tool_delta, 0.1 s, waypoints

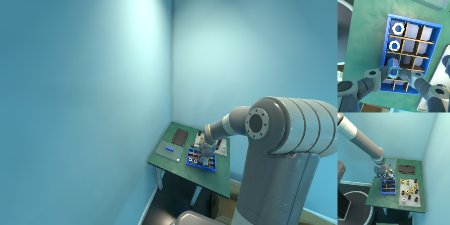R 237 724 421, 1 100 5, 14 -5 99, 18, tips 0 -22 175, 30 95 177, 0 20 178, -30 94 176. Base. Camera 1637, 0 62 79, 100 0 0

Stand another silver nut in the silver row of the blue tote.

R500499510500500499486t500512496i500500500m500481492r500500500 B500500500
